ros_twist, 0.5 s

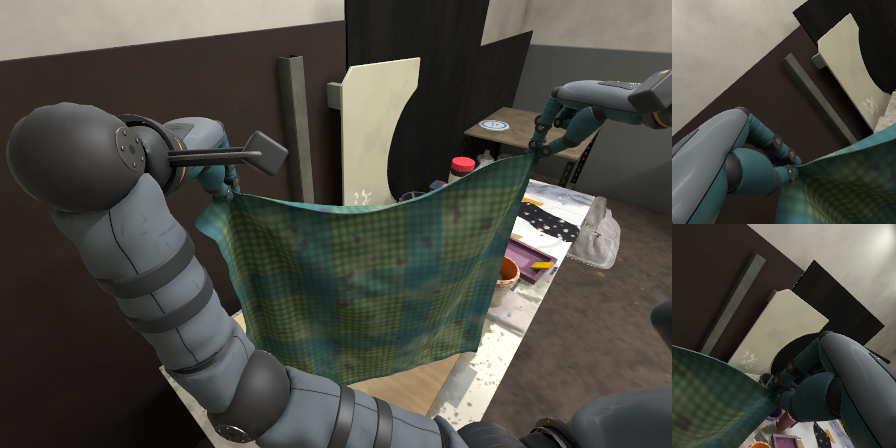R 393 35 603, 39 17 -90, 87 24 42, 0, tips 15 42 125, 24 47 125, 5 47 125, -10 43 56, -22 42 51. L 321 475 603, 47 0 -88, -88 0 -47, 0, tips 16 -41 125, 25 -49 125, 8 -50 126, -10 -43 56, -22 -42 51. Camera -48 347 803, 81 -2 -58, -5 -100 -3

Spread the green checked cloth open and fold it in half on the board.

right_twist: {linear: {x: 0.000, y: 0.000, z: 0.000}, angular: {x: 0.00, y: 0.00, z: 0.00}}
right_gripper: {position: 0.000}
right_thumb: {thumb_x: 0.000, thumb_y: 0.000, thumb_z: 0.000}
right_index: {index_x: 0.000, index_y: 0.000, index_z: 0.000}
right_middle: {middle_x: 0.000, middle_y: 0.000, middle_z: 0.000}
right_ring: {ring_x: 0.000, ring_y: 0.000, ring_z: 0.000}
right_little: {little_x: 0.000, little_y: 0.000, little_z: 0.000}
left_twist: {linear: {x: 0.000, y: 0.000, z: 0.000}, angular: {x: 0.00, y: 0.00, z: 0.00}}
left_gripper: {position: 0.000}
left_thumb: {thumb_x: 0.000, thumb_y: 0.000, thumb_z: 0.000}
left_index: {index_x: 0.000, index_y: 0.000, index_z: 0.000}
left_middle: {middle_x: 0.000, middle_y: 0.000, middle_z: 0.000}
left_ring: {ring_x: 0.000, ring_y: 0.000, ring_z: 0.000}
left_little: {little_x: 0.000, little_y: 0.000, little_z: 0.000}
